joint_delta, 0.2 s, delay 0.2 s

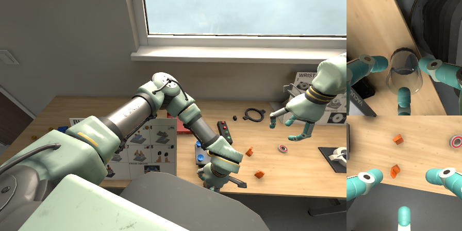R joints 115 38 -124 94 -96 85 -68, 529 -252 1106, -1 0 -100, 1 -100 0, 60, tips 0 -38 146, 33 19 147, -33 19 146. L joints 82 -1 -118 110 -131 80 -63, 316 -59 898, 0 -1 -100, -92 -39 0, 44, tips 0 29 147, 27 -16 146, -26 -15 146. Torso joints 491. Base. Head 21 49. Camera 100 26 1523, 61 24 -75, 36 -93 0

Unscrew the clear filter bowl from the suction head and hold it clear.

R500500500500500500500501t500500500i500500500m500500500 L500500500500500500500479t500487496i486508495m514509495 B500500500
